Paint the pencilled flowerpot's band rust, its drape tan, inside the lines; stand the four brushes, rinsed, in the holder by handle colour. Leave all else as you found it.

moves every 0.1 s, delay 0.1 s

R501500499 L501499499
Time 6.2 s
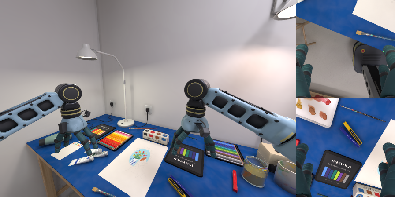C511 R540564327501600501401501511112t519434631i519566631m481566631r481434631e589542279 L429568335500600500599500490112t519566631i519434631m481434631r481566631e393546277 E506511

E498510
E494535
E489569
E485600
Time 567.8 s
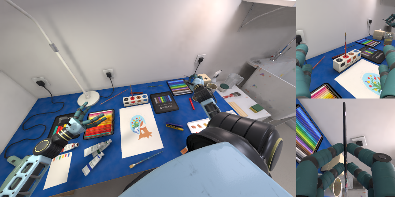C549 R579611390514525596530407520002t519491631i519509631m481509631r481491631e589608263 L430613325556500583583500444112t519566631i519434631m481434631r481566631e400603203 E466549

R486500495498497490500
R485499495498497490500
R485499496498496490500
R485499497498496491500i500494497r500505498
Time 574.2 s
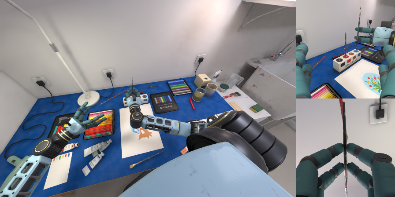C549 R474617366479504598403488480002t519491631i519509631m481509631r481491631e560616296 L430613325556500583583499444112t519566631i519434631m481434631r481566631e401603203 E466549

R481507505503497495500
R484507508502498496500
R485508509501499496500
R486510513501499497500
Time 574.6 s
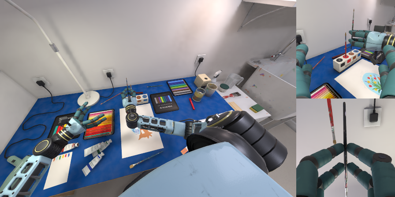C549 R467620368477502597403494477002t519491631i519509631m481509631r481491631e554616298 L430613325556500583583499444112t519566631i519434631m481434631r481566631e401603203 E466549

R486514516
R486516519500499498500
R486518520
R488516518500500499500
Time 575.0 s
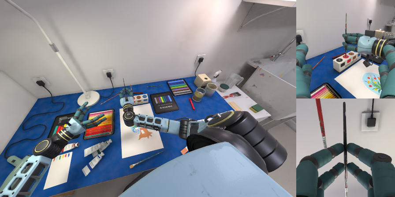C549 R462625374476502597403497476002t519491631i519509631m481509631r481491631e548615300 L430613325556500583583499444112t519566631i519434631m481434631r481566631e401603203 E466549

R490514515
R493510510
R496506507
hold
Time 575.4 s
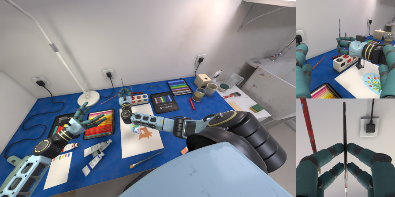C549 R459629379477501597403497477002t519491631i519509631m481509631r481491631e543614301 L430613325556500583583499444112t519566631i519434631m481434631r481566631e401603203 E466549

hold
R500499500
hold
hold
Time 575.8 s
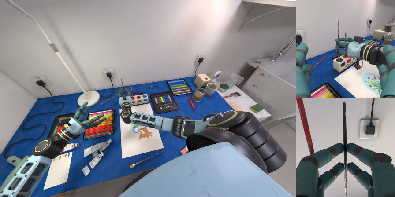C549 R458630380477502597403497477002t519491631i519509631m481509631r481491631e543614301 L430613325556500583583500444112t519566631i519434631m481434631r481566631e401603203 E466549

hold
hold
hold
R502500500
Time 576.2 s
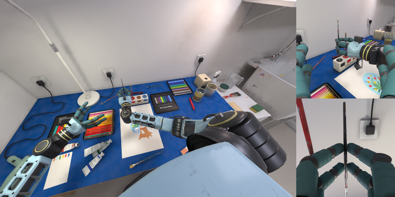C549 R458630380477502597403497477002t519491631i519509631m481509631r481491631e543614301 L430613325556500583583499444112t519566631i519434631m481434631r481566631e401603203 E466549

hold
hold
hold
R501501500
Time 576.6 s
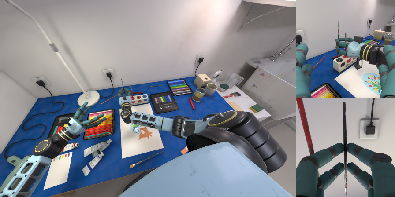C549 R458630380476502597403497477002t519491631i519509631m481509631r481491631e543614301 L430613325556500583583499444112t519566631i519434631m481434631r481566631e401603203 E466549

R501502500
R502504500
R502505500i500495498r500504499
R502505499
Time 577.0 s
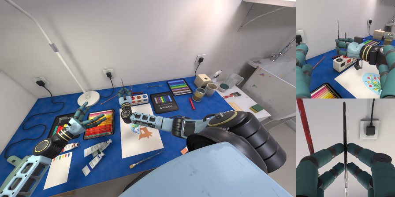C549 R459631380476502597403497477002t519491631i519509631m481509631r481491631e543614301 L430613325556500583583499444112t519566631i519434631m481434631r481566631e401603203 E466549

R502505499
R501504499
R501503499
hold
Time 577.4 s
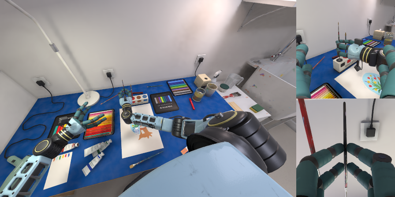C549 R459633380476502597403497477002t519491631i519508631m481509631r481491631e542614301 L430613325556500583583499444112t519566631i519434631m481434631r481566631e401603203 E466549

hold
hold
hold
hold
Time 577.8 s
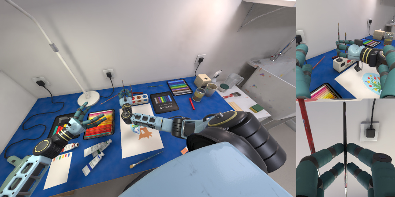C549 R459633380476502597403497477002t519491631i519508631m481509631r481491631e542614301 L430613325556500583583500444112t519566631i519434631m481434631r481566631e401603203 E466549

hold
R501500500
R501502500
R501504500
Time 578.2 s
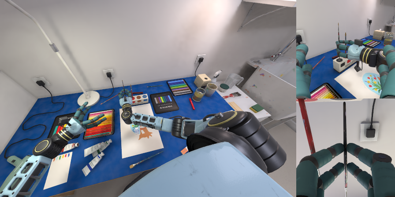C549 R459633380477502597403497477002t519491631i519508631m481509631r481491631e542614301 L430613325556500583583499444112t519566631i519434631m481434631r481566631e401603203 E466549

R501505499
R501505498
R501506498
R501507498
